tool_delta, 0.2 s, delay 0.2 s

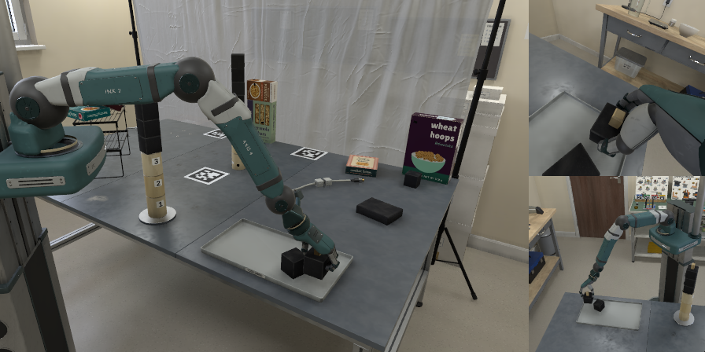R 161 634 901, 5 91 40, 85 17 -50, 58, tips 15 9 124, 22 81 126, 4 82 125. Base. Camera 730, 1 39 92, 100 -1 0

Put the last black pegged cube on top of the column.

R537461419501500498485t500505500i500498500m500498500 B500500500
